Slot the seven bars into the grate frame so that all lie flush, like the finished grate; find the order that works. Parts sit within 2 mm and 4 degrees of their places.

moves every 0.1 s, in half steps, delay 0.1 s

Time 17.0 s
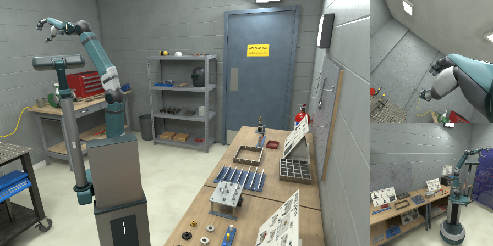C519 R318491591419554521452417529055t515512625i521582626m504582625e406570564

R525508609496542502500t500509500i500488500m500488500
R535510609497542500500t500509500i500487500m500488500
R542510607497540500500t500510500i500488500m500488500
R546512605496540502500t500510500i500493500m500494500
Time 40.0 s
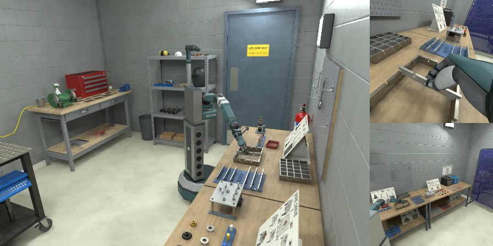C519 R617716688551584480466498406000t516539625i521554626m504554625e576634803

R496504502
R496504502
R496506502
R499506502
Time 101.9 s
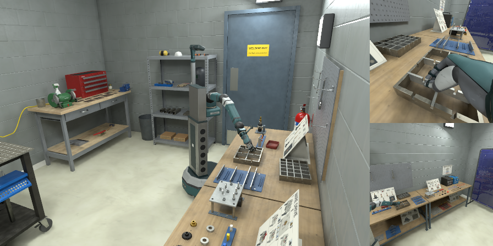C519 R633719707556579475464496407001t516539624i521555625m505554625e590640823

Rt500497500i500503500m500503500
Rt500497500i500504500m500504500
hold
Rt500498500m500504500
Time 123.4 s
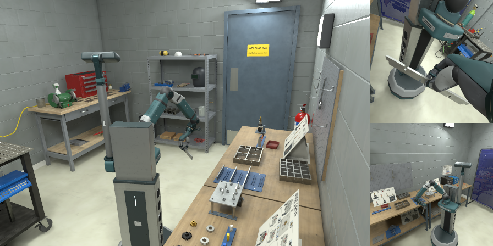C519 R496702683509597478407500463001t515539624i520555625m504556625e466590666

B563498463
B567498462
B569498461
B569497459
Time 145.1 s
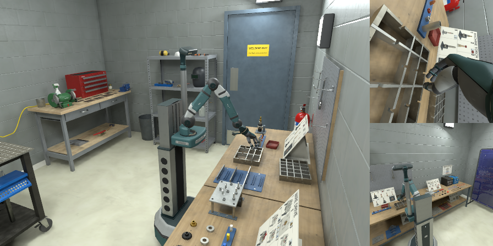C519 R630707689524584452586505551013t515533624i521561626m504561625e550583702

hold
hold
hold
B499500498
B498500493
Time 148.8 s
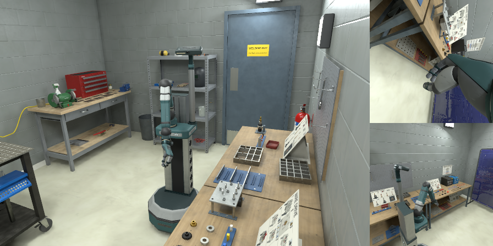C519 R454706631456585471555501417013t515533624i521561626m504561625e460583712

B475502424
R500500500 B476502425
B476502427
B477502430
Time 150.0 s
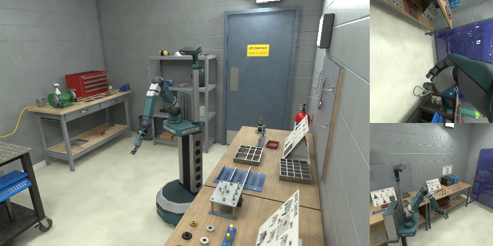C519 R393707685447585501498501400013t515533624i521561626m504561625e444583749

B489502466
R500500500 B490502471
B492501475
R500500500 B494501479
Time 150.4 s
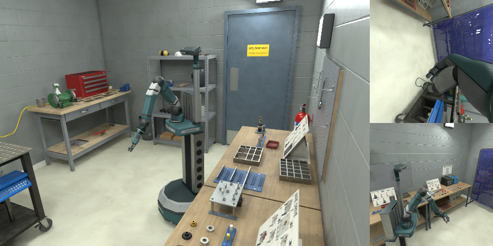C519 R386707698448585507487501401013t515533624i521561626m504561625e444583756

B496501484
R501500498 B497501488
B498501492
R500500500
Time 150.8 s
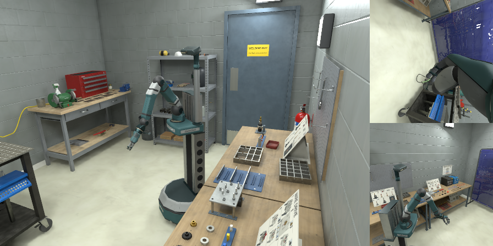C519 R384707704448585509483500401013t515533624i521561626m504561625e444583759

hold
hold
hold
hold
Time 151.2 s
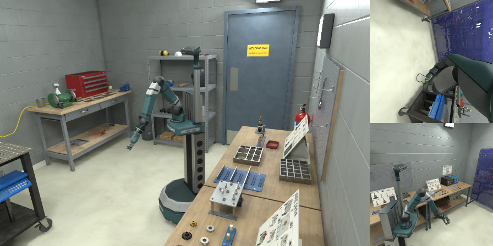C519 R384707705448585510482500402013t515533624i521561626m504561625e444583759

hold
hold
hold
R510500477500496500500
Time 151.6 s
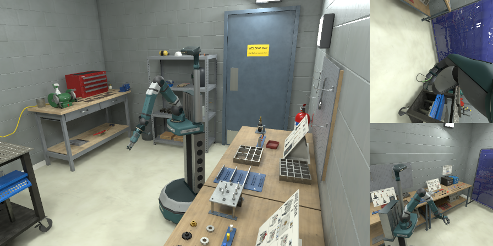C519 R384707705448585510482500402013t515533624i521561626m504561625e444583760

R524500455500490500500
R549500442500484500500
R574498438500478500500
R590498441500476500500
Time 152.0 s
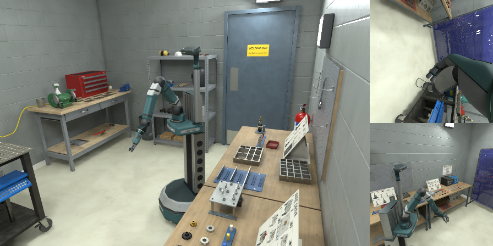C519 R391707695448585505491501400013t515533624i521561626m504561625e446584757

R596500443500476500500
R598500447500476500500
R602500449498476499500
R602500452498476499500
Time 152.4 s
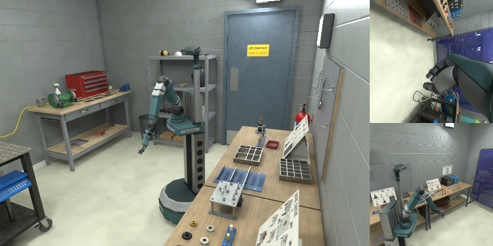C519 R411706683447585496509501400013t515533624i521561626m504561625e453583752

R603500453500476500500
R605500454500474500500
R607500455498476499500
R605500457498476499500
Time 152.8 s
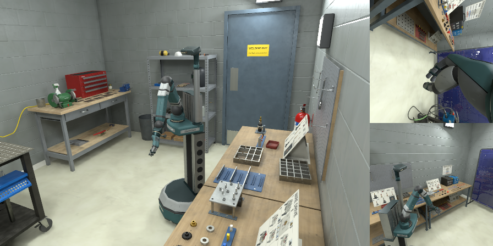C519 R432706673449585486528501404013t515533624i521561626m504561625e461583749

R606500460500476500500
R606500460500476500500
R607500461500476500500
R607500461500476497500
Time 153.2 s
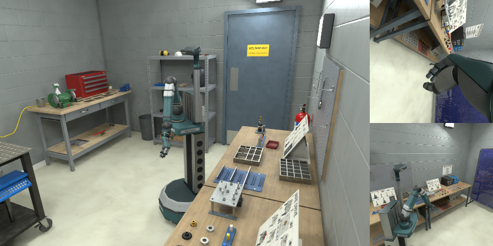C519 R454706664452585477544501410013t515533624i521561626m504561625e469584746

R606498463500478497500
R608498464498478499500
R608500464500478500500
R608500464500478500500
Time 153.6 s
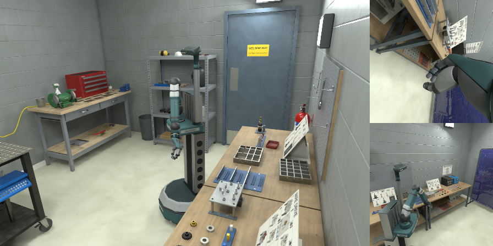C519 R476706656457585469559500419013t515533624i521561626m504561625e477585742

R607500465498480499500
R607500465498482499500
R607498465500482500500
R607498465500482500500
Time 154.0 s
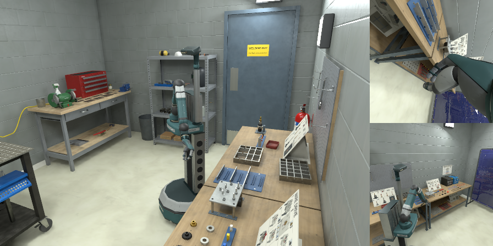C519 R498706647462585463570500429013t515533624i521561626m504561625e486589738

R607500465498482499500
R607500465498484499500
R605500467500484500500
R605498467500484500500
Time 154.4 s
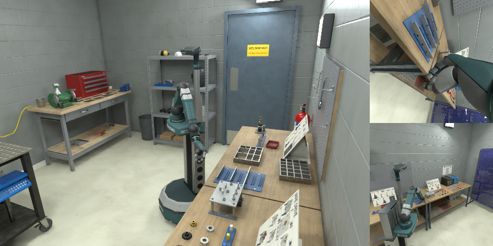C519 R520706639467585459579500438013t515533624i521561626m504561625e495594734

R605498464498486499500
R605500464498486499500
R604500466498488499500
R605498464498488499500
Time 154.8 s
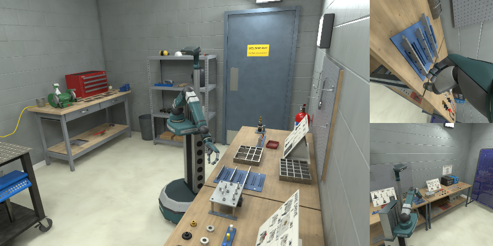C519 R542706631472585455585501447013t515533624i521561626m504561625e504602730

R603498463500488500500
R603500463500488500500
R599500465498490499500
R585500471498492499500
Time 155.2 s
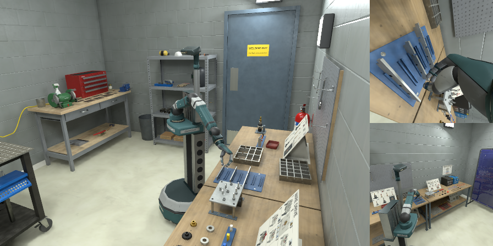C519 R564706622475585453589501455013t515533624i521561626m504561625e513615726

R564500478498494499500
R537498488
hold
hold
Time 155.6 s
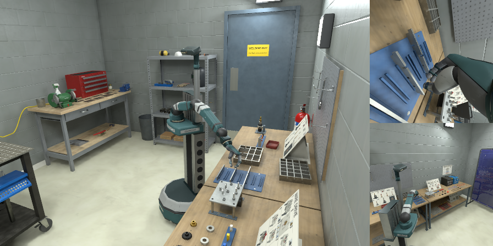C519 R576706618478585452591500458013t515533624i521561626m504561625e519627723

hold
hold
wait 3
R503500500
hold
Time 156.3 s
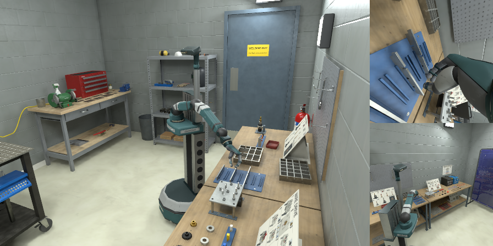C519 R576706618478585452591500458013t515533624i521561626m504561625e519626723

R500500500
hold
R499510502
R499530502499498502500
R499550502
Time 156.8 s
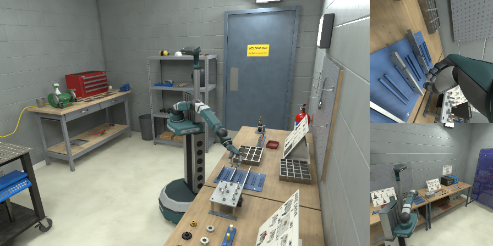C519 R576707618478585452591500458013t515533624i521561626m504561625e519627723

R499560502
R499554502
R499538502
R500522500
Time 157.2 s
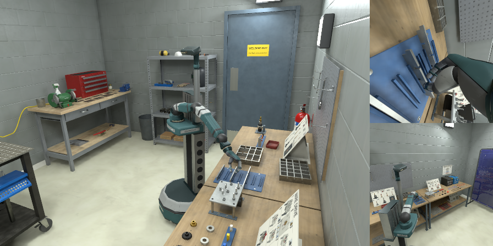C519 R576718618478585451591500459013t515533624i521561626m504561625e520634722

hold
hold
hold
R500500503t500504501i500494500m500496501
R503500502
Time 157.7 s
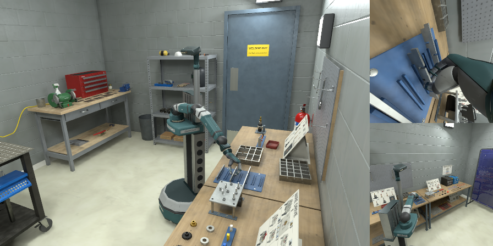C519 R576721618478584451591500459013t515533624i521561626m504561625e520636721

Rt500505500i500494500m500495500
Rt500506499i500493499m500494499
Rt500502500i500495500m500494500
Rt500502499i500497499m500499500
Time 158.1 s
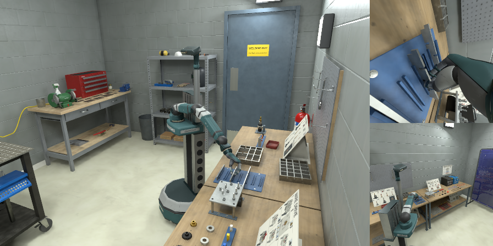C519 R576721618478585451591500459004t516537625i521555626m504556625e520636721

Rt500509497i499494498m501499499
Rt501517494i499491496m501498498
Rt502519493i499488495m501495497
hold
